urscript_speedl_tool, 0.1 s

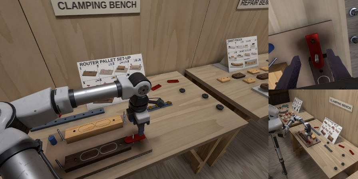R 17 459 360, 1 100 1, 34 1 -94, 50. Base. Head -18 36. Camera 583, 0 58 81, 100 0 0

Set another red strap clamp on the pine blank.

speedl(in_tool([0.228, -0.021, 0.017, 0.04, 0.03, 0.38]), a=5)
rq_move(140)
set_base([0.000, 0.000, 0.00])
set_head([0.00, 0.00])
